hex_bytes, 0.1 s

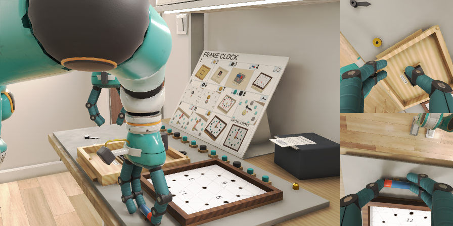R -45 307 584, 0 100 0, -62 0 79, 43, tips 0 -31 145, 12 27 146, -12 31 146. L -162 230 938, -1 100 -1, 99 1 -11, 34, tips 0 26 145, 12 -25 146, -12 -25 146. Base. Camera 337, 0 22 97, 100 1 0

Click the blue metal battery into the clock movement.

7E982E756800800800CDA80080080080080080080080080087D7A78068057FB641C6180082581B8007DF80D8007DE80D800800800
